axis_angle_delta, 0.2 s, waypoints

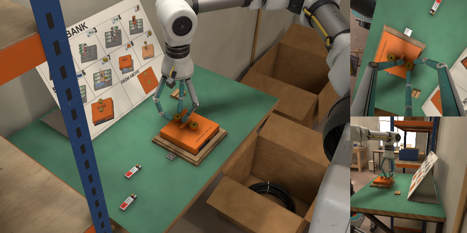R 495 -215 916, 0 0 -100, 98 -17 0, 33, tips 0 -22 199, 20 11 200, -20 11 200. Camera 94 429 1582, 40 -63 -66, -85 -53 -1

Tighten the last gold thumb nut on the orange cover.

position: 0.0 0.0 -0.2; rotation: 0.00 0.00 1.00 34.0; gripper: 3.3; thumb: 0.0 0.0 0.0; index: 0.0 0.0 0.0; middle: 0.0 0.0 0.0
